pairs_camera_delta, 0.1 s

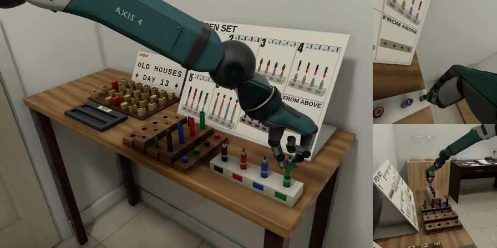R 198 73 607, 7 87 48, 100 -6 -3, 1, tips 15 36 124, 16 58 125, 7 45 63. Camera 1257, -7 -87 -48

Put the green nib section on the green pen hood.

position x=-1 y=+4 z=+2 grip=-1 thumb thumb_x=+2 thumb_y=+15 thumb_z=-5 index index_x=+2 index_y=-14 index_z=-5 middle middle_x=+0 middle_y=+0 middle_z=+0
